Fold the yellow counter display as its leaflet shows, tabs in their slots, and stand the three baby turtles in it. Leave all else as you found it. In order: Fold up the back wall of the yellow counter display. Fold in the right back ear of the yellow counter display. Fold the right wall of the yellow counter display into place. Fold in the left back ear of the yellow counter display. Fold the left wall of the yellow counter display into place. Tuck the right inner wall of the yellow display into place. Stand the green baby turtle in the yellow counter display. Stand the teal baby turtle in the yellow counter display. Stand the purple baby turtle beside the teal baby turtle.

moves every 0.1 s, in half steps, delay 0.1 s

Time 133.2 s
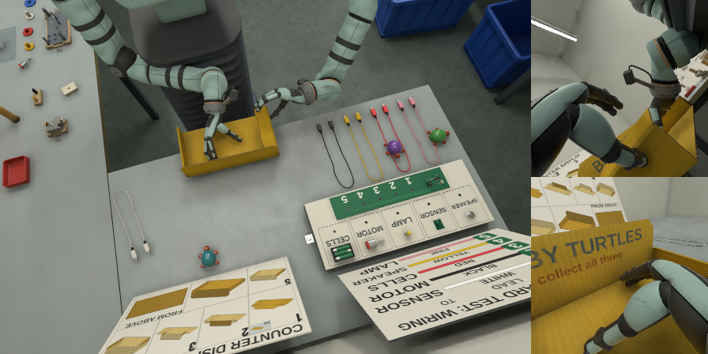C570 R457709346551566445432492427081t514489603i518589604m504591605e380681408 L487695370424548456549587511064t512500604i518422606m504423605e552638429

Rt481502497m487486501 L497500497t501495500i500501499m500503500
R496524501 L497502497t501491500i500507499m500508500
R496522501t480503497 L499504498t500488500i500511500m500512500
L499506498t500487500i500513500m500512500
L501508498t500488500i500506500m500505500
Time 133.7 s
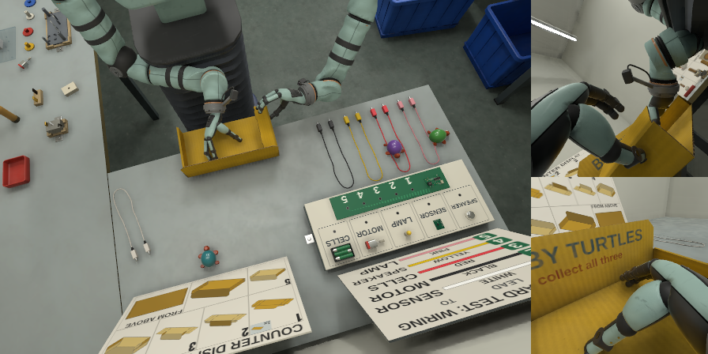C570 R457709346551566444432491427081t513488603i518589604m503591605e380681408 L487696370424548456549587511051t512495604i518431605m504433605e552638429

Rt480504497 L502508499i500505500m499503500
Rm489486502 L502510499t501490499i500506499m500504499
Rm489485502 Lt502476495i499517497m500510498
Lt504463487i499525492m500514496
R495524503506500500500t481505497 Lt503467488i499518494m500509497
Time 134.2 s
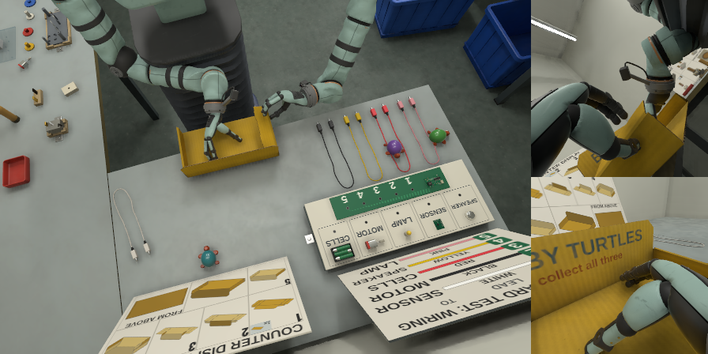C570 R457709346551566444432491427081t512488603i518589604m503591605e380681408 L489699371425548456549587511023t512481603i517447603m504443604e551640429

Rm490485501 Lt500510502i500486503m500492502
R496524501
Rt481505498 Lt500520506
Rt481506498m490485501 Lt500517504
Rt480506498 Lt500519503
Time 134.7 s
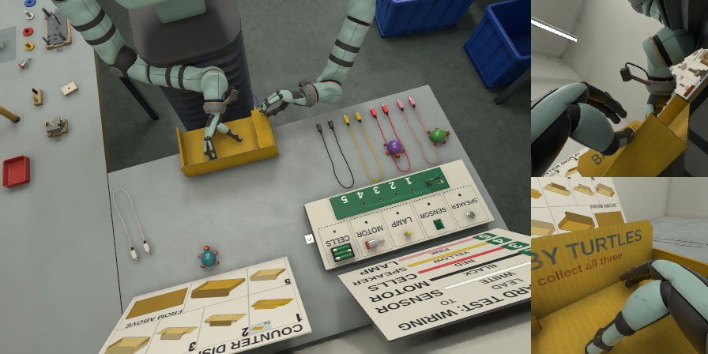C570 R457709346551566444432491428081t512488603i518589604m503590605e380681408 L488698370424548456548587511019t513470602i517439605m504438605e551640429

Rt481506498 Lt500522503
Rt482507498 L500506500501500496500t500524503
Rm491485501 L498506499504500487500t500526503
L497506497507500477500t500529503
L497508497508500471500t501531502
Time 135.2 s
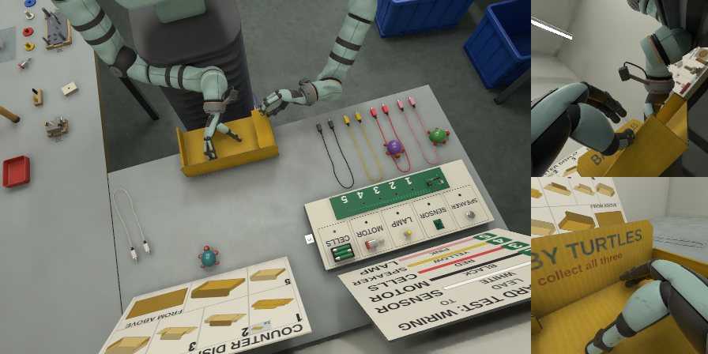C570 R457709346551566444432492427081t512488603i518589604m503590605e380681408 L488698371427553456553584512021t513471602i517439605m504438605e552638429

L497510497509500467500t501533502
Rt481508498m491484501 L497512497510500465500t501535501e513462491
L497514497509500467500t501537501e510464488
Rt482508499 L495518496509500467500t502539501
Rt484508499 L495522496508500465500t503540500
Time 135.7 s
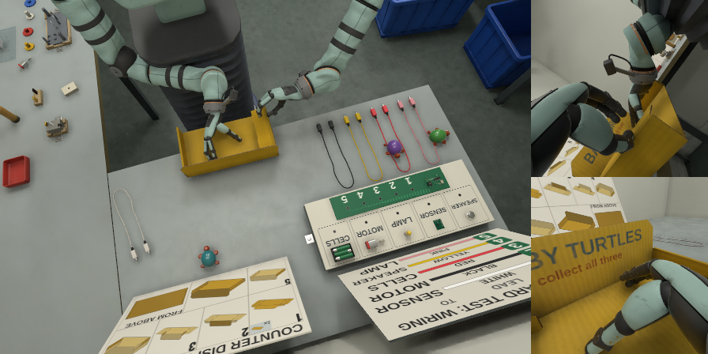C570 R457709346551566444432492428081t512489603i518589604m503591605e380682408 L487698370445574460574564518022t512473602i517438605m504438605e556627428

L493520494509502467500t503530500
Rt485508500 L493506496509502469500t500489500
Rm491483501 L492506498507500469500t498478501
Rt486508500 L492508498507500469500t499480501
Rt487508500 L494514498508500471500i501502500
